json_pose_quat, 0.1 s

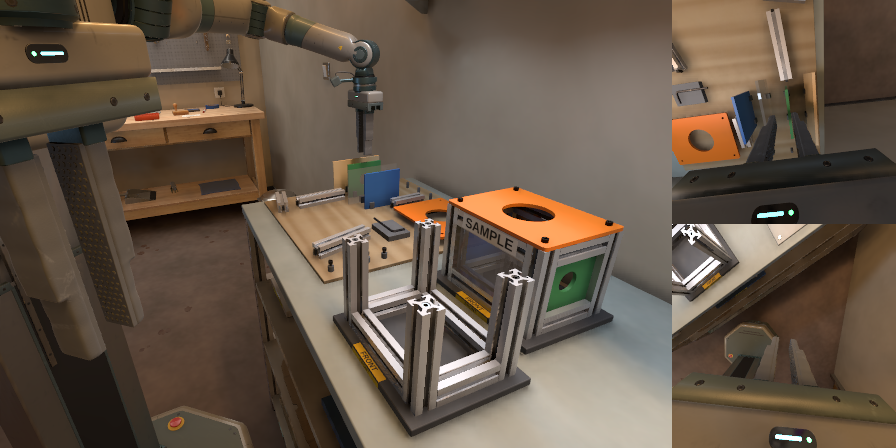R 466 -278 274, 0 0 -100, 0 -100 0, 20. L 385 683 156, 0 -1 -100, -67 74 -1, 28. Base. Camera 671 -416 422, -30 86 -41, 95 32 -3
{"right": {"position": [0.466, -0.278, 0.274], "rotation": [0.001, 1.000, 0.001, 0.000], "gripper": 0.020}, "left": {"position": [0.385, 0.683, 0.156], "rotation": [0.000, -0.361, 0.932, -0.003], "gripper": 0.028}, "base": [0.000, 0.000, 0.000]}

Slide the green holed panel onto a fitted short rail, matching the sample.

{"right": {"position": [0.466, -0.279, 0.273], "rotation": [0.000, 1.000, 0.001, 0.000]}, "left": {"position": [0.379, 0.697, 0.148], "rotation": [0.001, -0.357, 0.934, 0.000]}}
